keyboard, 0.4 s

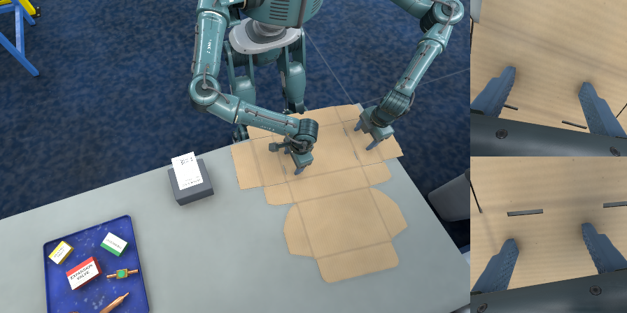R 194 861 373, 0 100 0, -34 0 94, 74. L 461 861 467, 0 100 0, 33 0 -94, 74. Base. Camera 876, -1 91 42, 100 1 0

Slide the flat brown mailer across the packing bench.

R> w1 L> d1 r7 s2
